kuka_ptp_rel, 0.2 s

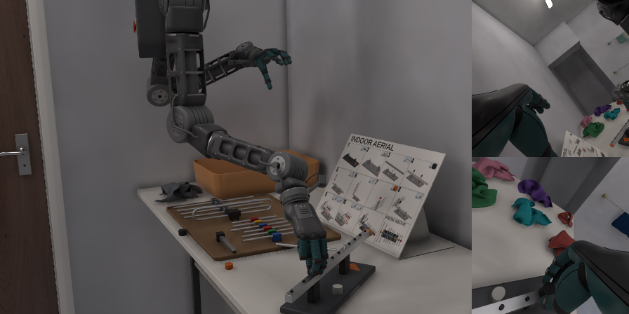R joints -4 1 56 84 -18 -50 38, 255 -667 97, 1 -1 -100, 10 -100 1, 17, tips 14 30 124, 24 61 126, 6 62 125, -10 40 61. L joints -19 26 7 135 96 -63 -58, 359 122 459, 25 -66 -71, -24 67 -70, 96, tips 15 12 123, 21 -106 124, 4 -106 125, -13 -107 122. Torso joints 617. Base. Camera -70 -1809 579, 14 97 -20, 99 -15 -4

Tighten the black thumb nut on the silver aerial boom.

R: PTP_REL {A1 9.40, A2 -0.85, A3 4.08, A4 -4.88, A5 -17.80, A6 -8.71, A7 20.74}
R: GRIP(1.7)
R: SET_thumb({thumb_x 1.0, thumb_y 0.3, thumb_z -0.2})
R: SET_ring({ring_x 0.0, ring_y 0.0, ring_z -1.9})
L: PTP_REL {A1 0.02, A2 0.07, A3 0.12, A4 0.11, A5 0.04, A6 -0.05, A7 0.17}
SET_torso({t1 -0.9})
